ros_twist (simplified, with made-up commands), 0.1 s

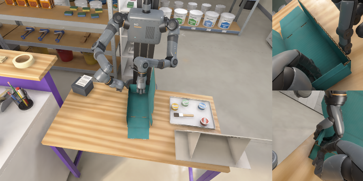R 571 -129 861, -24 -3 -97, -10 99 -1, 0, tips 35 77 95, 29 110 121, 6 40 65, -13 38 59. L 526 17 835, -32 -4 -95, -94 -14 32, 17, tips 17 -32 123, 25 -65 124, 6 -67 124, -14 -65 120. Base. Camera 1391 76 1752, -68 -6 -73, -13 99 3

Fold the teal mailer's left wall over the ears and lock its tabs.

right_twist: {linear: {x: 0.002, y: 0.024, z: -0.001}, angular: {x: 0.00, y: 0.00, z: 0.00}}
right_gripper: {position: 0.000}
right_thumb: {thumb_x: 0.000, thumb_y: 0.000, thumb_z: 0.000}
right_index: {index_x: 0.000, index_y: 0.000, index_z: 0.000}
right_middle: {middle_x: 0.000, middle_y: 0.000, middle_z: 0.000}
right_ring: {ring_x: 0.000, ring_y: 0.000, ring_z: 0.000}
left_twist: {linear: {x: 0.000, y: 0.000, z: 0.000}, angular: {x: 0.00, y: 0.00, z: 0.00}}
left_gripper: {position: 0.002}
left_thumb: {thumb_x: 0.000, thumb_y: 0.000, thumb_z: 0.000}
left_index: {index_x: 0.000, index_y: 0.000, index_z: 0.000}
left_middle: {middle_x: 0.000, middle_y: 0.000, middle_z: 0.000}
left_ring: {ring_x: 0.000, ring_y: 0.000, ring_z: 0.000}
cmd_vel: {linear: {x: 0.000, y: 0.000}, angular: {z: 0.00}}
